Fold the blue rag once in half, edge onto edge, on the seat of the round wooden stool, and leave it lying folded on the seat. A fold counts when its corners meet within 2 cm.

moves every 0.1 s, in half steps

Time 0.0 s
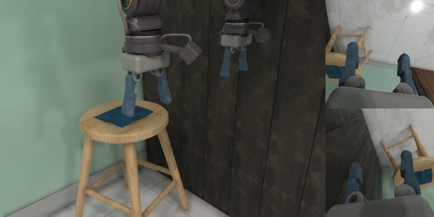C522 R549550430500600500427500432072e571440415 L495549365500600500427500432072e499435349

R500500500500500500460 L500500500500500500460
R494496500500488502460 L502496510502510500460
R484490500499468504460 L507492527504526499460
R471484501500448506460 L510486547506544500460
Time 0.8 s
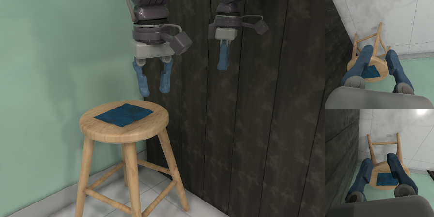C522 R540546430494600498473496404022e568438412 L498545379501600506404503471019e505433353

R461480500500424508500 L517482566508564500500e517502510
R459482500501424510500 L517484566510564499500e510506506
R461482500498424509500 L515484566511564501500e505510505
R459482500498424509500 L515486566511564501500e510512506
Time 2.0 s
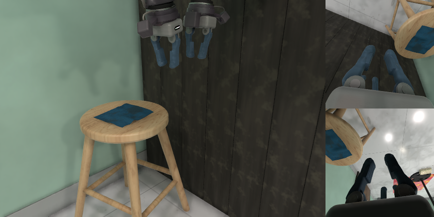C522 R523539430489599487577500437018e567445409 L505539408511599513422500563018e513442357

L500502500500502500500
hold
hold
hold
B503500500
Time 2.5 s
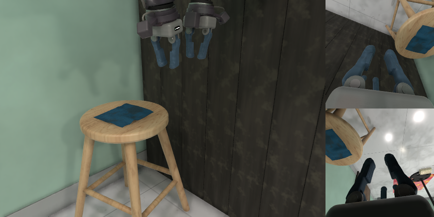C522 R523539430489599486577500436018e567445409 L505539408511599513423500564018e513442357

B512501500
L499498502 B524502500
B535504500
B545505500
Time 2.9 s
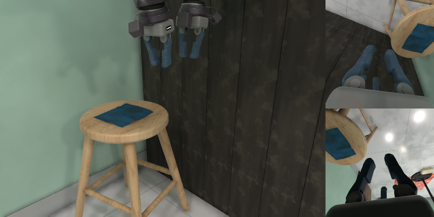C522 R517539436489599487577500436018e560445415 L499539414511599513423500563018e507442363

B554506500
B561506500
B565506500
B566506500
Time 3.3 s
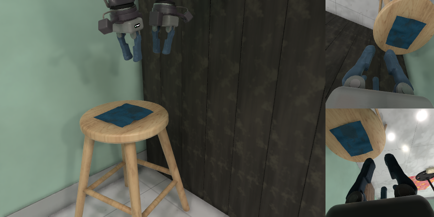C522 R497539453489599487577500436018e542445431 L479539430511599513423500564018e488442380

B566506500
B564506500
B559506500
B552506500
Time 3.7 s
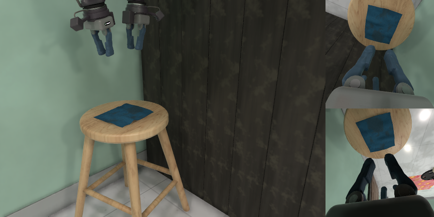C522 R477539471489599487577500436018e521445450 L459539449511599513423500564018e467442398

B543505500
B533503500
B522502500
B510501500
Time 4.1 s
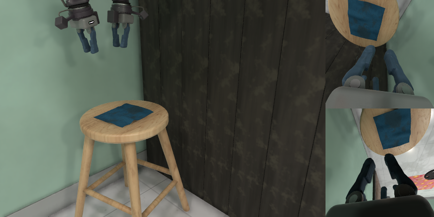C522 R465539481489599487577500436018e510445460 L447539459511599513423500564018e456442408

hold
hold
hold
hold
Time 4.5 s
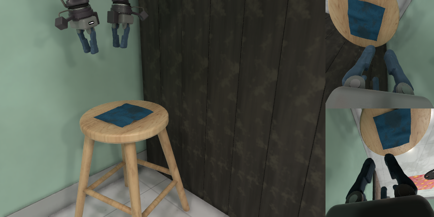C522 R466539481489598486577500436018e510445460 L448539459511599513423500564018e456442408

hold
hold
hold
hold
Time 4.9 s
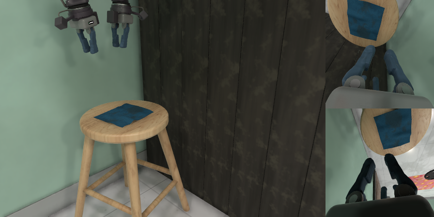C522 R465539481489599486577500436018e510445460 L447539459511599513423500564018e456442408

hold
R500504500 L500504500
R500514500e500514500 L500514500e500514500
R500528500e500528500 L500528500e500528500
